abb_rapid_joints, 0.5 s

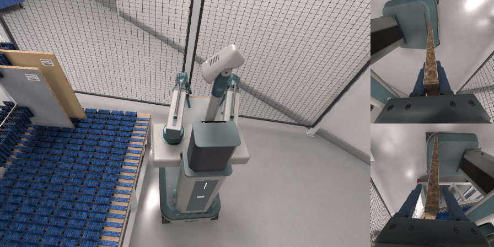R joints 17 6 18 19 -111 -97, 395 -197 735, -26 40 -88, -95 3 30, 56. L joints -12 14 14 20 -104 -75, 397 19 727, -31 -27 -91, 95 -2 -32, 19. Torso joints 455. Camera -801 306 2076, 60 -14 -79, -10 -99 10
T_ROB_R: MoveAbsJ [16.6,6.1,17.9,19.2,-111.5,-97.5], vmax, fine, tool0;
T_ROB_R: g_MoveTo 55.7;
T_ROB_L: MoveAbsJ [-11.6,14.2,14.1,19.9,-104.4,-74.5], vmax, fine, tool0;
T_ROB_L: g_MoveTo 19.0;
Set_torso [455.2];

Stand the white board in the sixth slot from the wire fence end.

T_ROB_R: MoveAbsJ [16.4,6.0,17.8,18.2,-111.4,-97.6], vmax, fine, tool0;
T_ROB_R: g_MoveTo 15.7;
T_ROB_L: MoveAbsJ [-11.5,12.5,12.4,19.7,-103.2,-74.6], vmax, fine, tool0;
T_ROB_L: g_MoveTo 0.0;
